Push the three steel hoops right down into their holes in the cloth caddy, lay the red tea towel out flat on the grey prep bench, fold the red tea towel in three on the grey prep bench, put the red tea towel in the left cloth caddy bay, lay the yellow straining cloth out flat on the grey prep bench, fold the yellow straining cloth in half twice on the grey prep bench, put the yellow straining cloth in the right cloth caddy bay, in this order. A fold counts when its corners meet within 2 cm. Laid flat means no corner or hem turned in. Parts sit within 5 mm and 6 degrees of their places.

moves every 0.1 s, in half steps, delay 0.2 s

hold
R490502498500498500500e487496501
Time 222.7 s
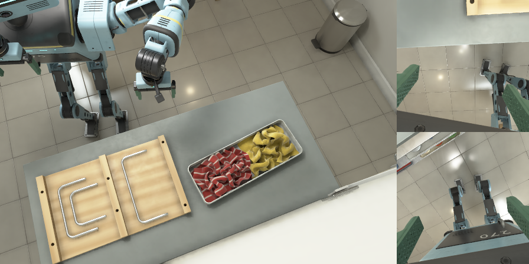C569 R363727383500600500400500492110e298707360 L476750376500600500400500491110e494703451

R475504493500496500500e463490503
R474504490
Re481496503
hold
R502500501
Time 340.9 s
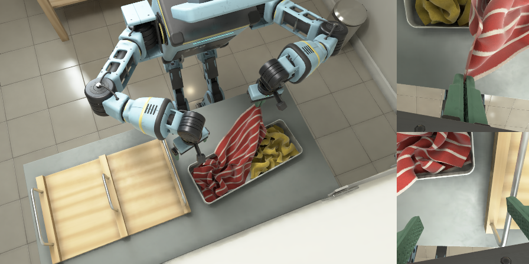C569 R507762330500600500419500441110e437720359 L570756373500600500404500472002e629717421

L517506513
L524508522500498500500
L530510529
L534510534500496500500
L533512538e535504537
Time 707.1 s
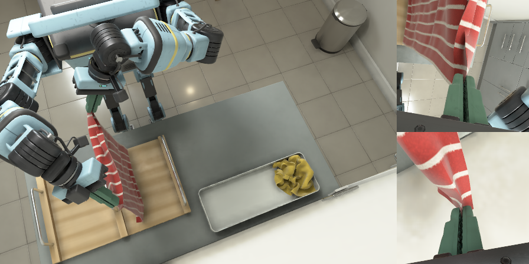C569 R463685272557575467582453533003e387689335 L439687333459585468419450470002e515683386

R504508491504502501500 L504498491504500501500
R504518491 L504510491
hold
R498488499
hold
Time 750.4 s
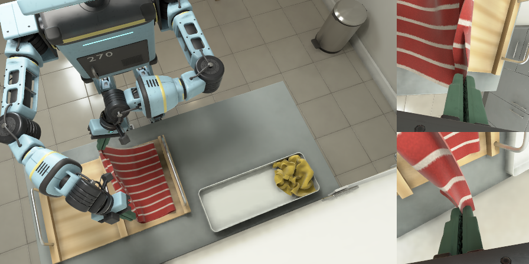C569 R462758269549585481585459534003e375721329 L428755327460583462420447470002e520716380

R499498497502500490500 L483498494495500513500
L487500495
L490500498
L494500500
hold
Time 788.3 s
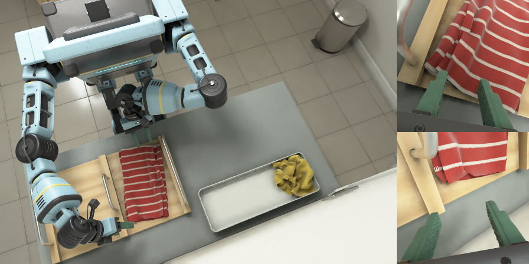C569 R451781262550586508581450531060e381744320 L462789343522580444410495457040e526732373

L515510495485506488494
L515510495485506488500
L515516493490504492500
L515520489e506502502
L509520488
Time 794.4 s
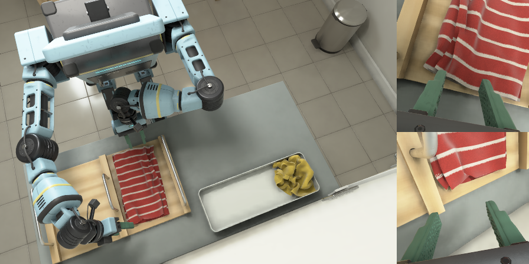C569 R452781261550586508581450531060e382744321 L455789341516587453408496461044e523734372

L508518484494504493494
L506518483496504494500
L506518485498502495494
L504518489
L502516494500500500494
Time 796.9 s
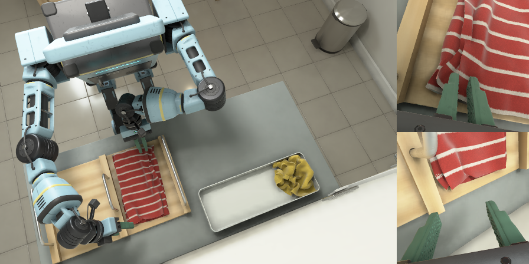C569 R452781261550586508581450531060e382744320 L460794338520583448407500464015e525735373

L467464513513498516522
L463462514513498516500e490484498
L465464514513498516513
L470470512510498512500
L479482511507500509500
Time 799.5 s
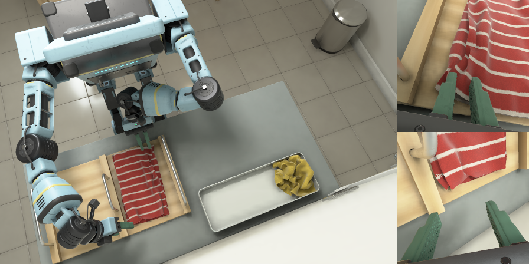C569 R452781261550586508581450531060e382744320 L464794339526567431406500465018e522733371

L513510505500500500496
L509510504
L506508502500500500497
L506508502
L504508501500500500507e500496500
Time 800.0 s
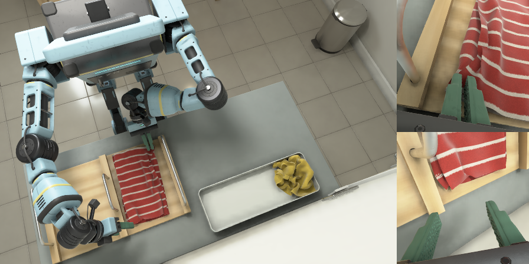C569 R452781261550586508581450531060e382744320 L467797340527567431407500464006e525735373

L500508500
hold
L499504502
L499500502
L499494504
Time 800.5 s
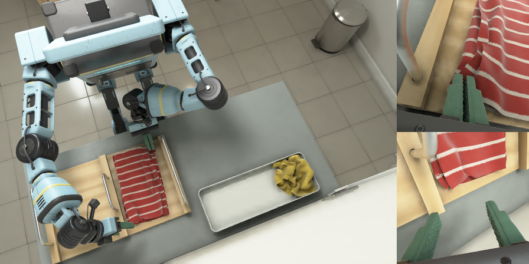C569 R452781262550586508581450531060e382744320 L468798340527566430407500464003e525735373

L496486509
L495478513
L489472517
L487470518502500501509
L485478511506500502500
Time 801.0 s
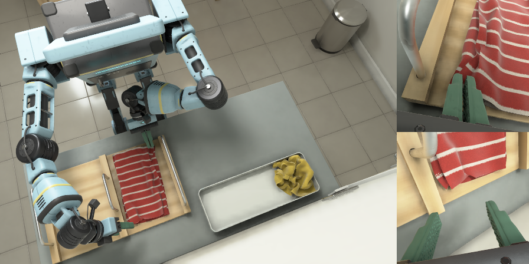C569 R452781261550586508581450531060e382744320 L467795342527567431407500464004e525734373

L484486503512498507517
L481488499518496513500e505492504
L477486498524496516521
L473482498526496516500
L471480502525496518512
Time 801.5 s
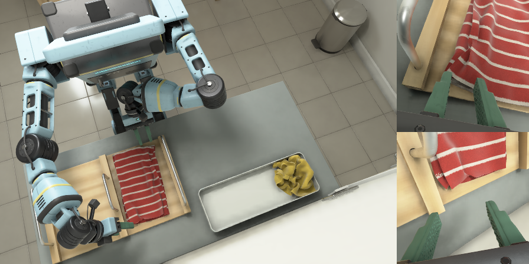C569 R452781261550586508581450531060e382744320 L462789345523576439407498462036e525731373

L478482500520496514500
L487486500515498510500
L494492500
hold
hold
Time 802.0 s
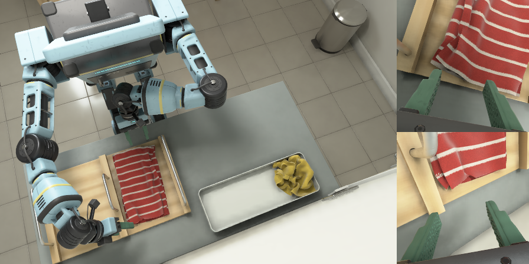C569 R452781261550586508581450531060e382744320 L457785345514588455409494459055e526731373

R496476505497502503503 L511480506
R493452508492504505493 L524460511502502501497
R486436514488504508494 L533444515502504501507
R482438519485504511500 L539440515504506501505e545464534
R474436524485504511494 L547438518504506501500
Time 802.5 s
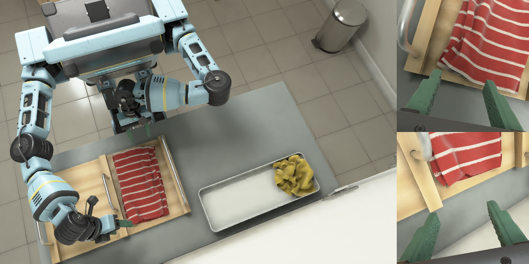C569 R451776262549587505582452531063e378741320 L459780346514589456409494459055e529729375

R465442530485504511500 L553440518504506501507
R452460535487504512497 L564452518503504499500
R447460540488502510494 L574458513501502496500
R436468544490502509500 L580470513503500497500
R430472549490502509500 L584476515503500497495
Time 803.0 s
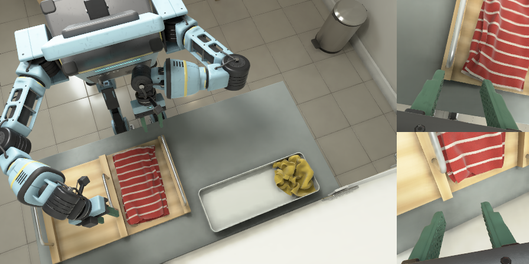C569 R441759270538592489588467534045e364733321 L475763351511590457407494464048e543722387

R432474549490500509500 L587480514504500495500
R434474550489500511496 L588480512
R436476546489502511500 L584482510501498496500
R438476541490502509500 L579482511501498496497
R444480535493500508500 L567484508503500497507
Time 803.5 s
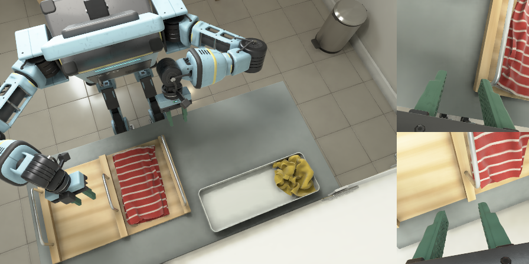C569 R423752284529593478591480535041e344730326 L498757354513590459407497464043e559723405

R455484528495500507500 L555486508501500496500
R477492517 L531492503
R493498506 L510498502
hold
hold
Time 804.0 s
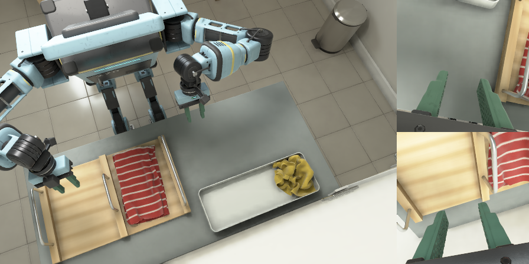C569 R412748291524593472592486536041e333729331 L512753356515591460407500464040e566725418

hold
L500500500
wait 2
B500501500
B500503500
B500506500
B500510500
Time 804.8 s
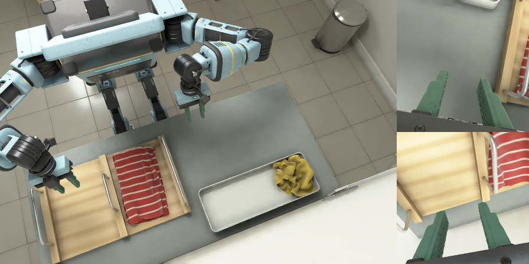C569 R412748291524593473592486536041e333729331 L512754356516591460407500464040e566725418

B500514500
B500517500
B500519500
B500522501
B500525501
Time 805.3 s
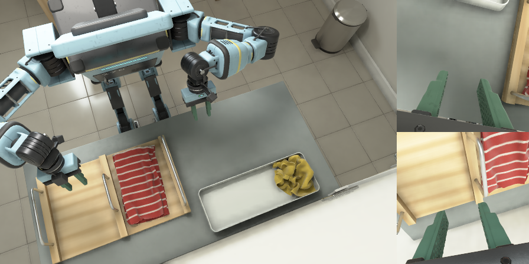C569 R418748293524593473592486536041e338729333 L519754359516591460407500464040e572725420

B500527500
B500530500
B500532500
B500534501
B500535501
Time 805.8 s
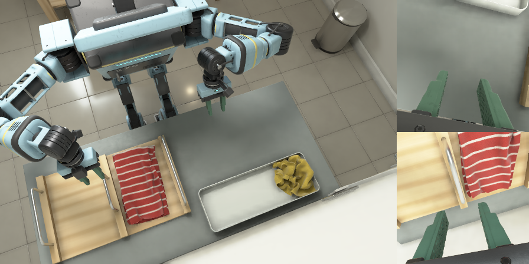C569 R432748299524593473592486536041e352729338 L533754364516591460407500464040e585725425

B500536501
B500538500
B500538500
B500539500
B500539501
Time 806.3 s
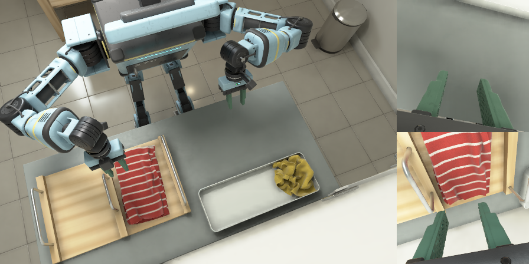C569 R451748306524593473592486536041e370729344 L551754371516591460407500464040e603725433

B500539501
B500538501
B500537500
B500536500
B500536500
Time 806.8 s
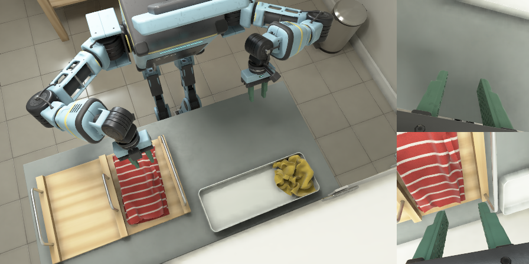C569 R471748313524593473592486536041e390729352 L572754379516591461407500463040e623725441

B500534501
B500532501
B500529501
B500527500
B500525500
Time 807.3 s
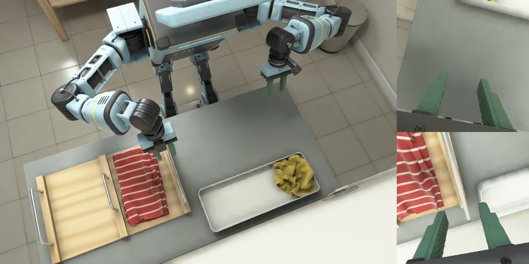C569 R489748320524593473592486536041e408729358 L589754386516591461407500463040e641725448

B500522500
B500519500
B500516500
B500513500
B500510500
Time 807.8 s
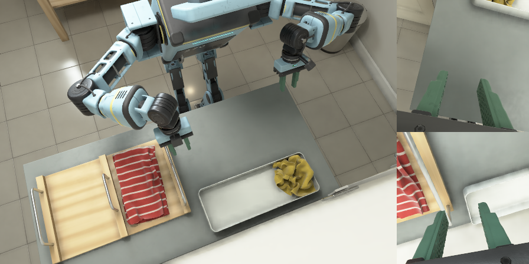C569 R501748324524593473592486536041e420729363 L601754391516591461407500463040e653725453

B500507500
hold
hold
hold
hold
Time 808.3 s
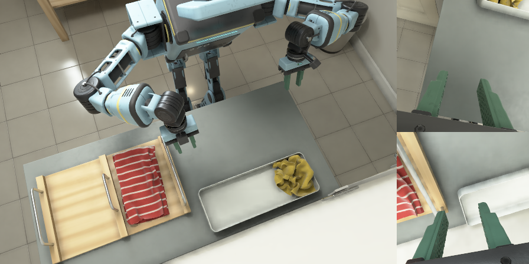C569 R505748326524593473592487536041e425729365 L604754392516591461407500463040e658725454

hold
L504504484502500501504
L504510463506500502513
L505518438509500504500
L505524420511500504508
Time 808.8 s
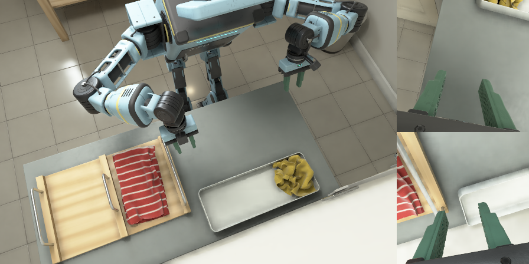C569 R504748326524593473592486536041e425729365 L604754391516591461407500463044e657725454

L507528415511500504500
L509528416511502504508
L509526416511502504500e468502449
L508524417511500504509
L507522415510500506500
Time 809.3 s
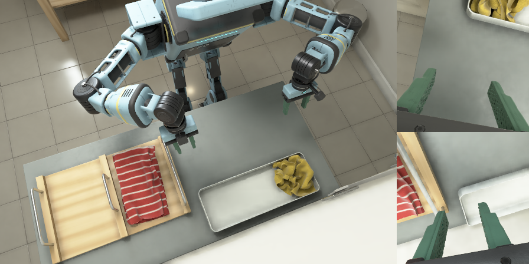C569 R504748326524593473592486536041e425729365 L606761368511595472407500464069e651729440

L508526413510500506508
L506526412511500504500
L505526416509500504504
L503520431507500503500
L502514451506502502500
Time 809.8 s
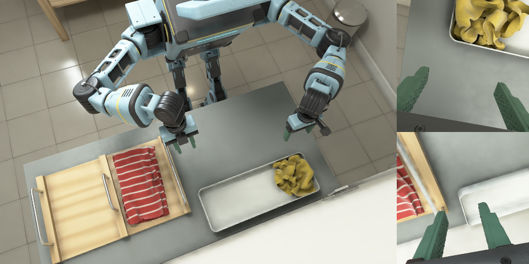C569 R504748326524593473592487536041e425728365 L608768345506598484407500464090e638730424

L501506475
L501502492
hold
hold
hold
